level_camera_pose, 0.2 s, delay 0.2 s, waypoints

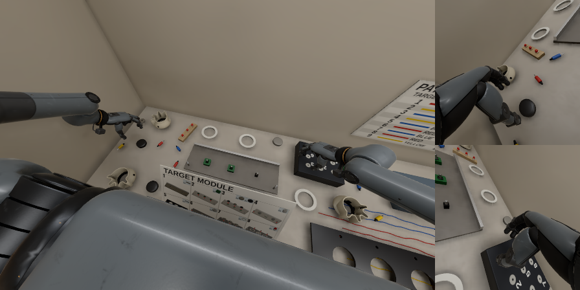R 395 569 284, 0 100 0, -36 0 93, 52, tips 17 12 124, 27 81 125, 6 81 125, -13 40 67. L -428 574 452, 0 100 0, -58 -1 -81, 73, tips 17 -2 124, 28 -91 125, 6 -91 125, -13 -40 66. Base. Head 17 57. Camera 691, 0 84 54, 100 0 0
R599642321500600500464500593052t500500500i500500500m500500500r500500500 L393644363500600500442499419073t500500500i500500500m500500500r500500500 B500500500 E500500

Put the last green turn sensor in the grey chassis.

R613643322499600500491500600052m500499500r500500499 L393644363500600500442499419072t500499500r500499499 E497499
